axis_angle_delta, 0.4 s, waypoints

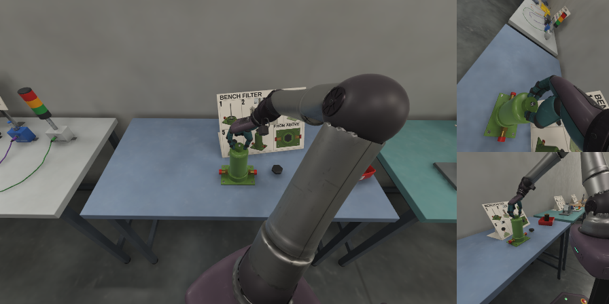R 476 -177 191, 0 0 -100, 68 73 0, 26, tips 14 24 124, 24 66 125, 6 66 125, -10 43 56, -22 41 51. Base. Camera 12 115 742, 60 -32 -73, -47 -88 0

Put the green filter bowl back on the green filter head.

position: -0.1 0.1 -0.2; rotation: 0.49 0.87 0.07 0.1; gripper: 3.8; thumb: 0.0 -0.8 0.0; index: 0.0 0.8 0.0; middle: 0.0 0.8 0.0; ring: 0.0 0.0 0.1; little: 0.0 0.0 0.0
base: 0.0 0.0 0.0
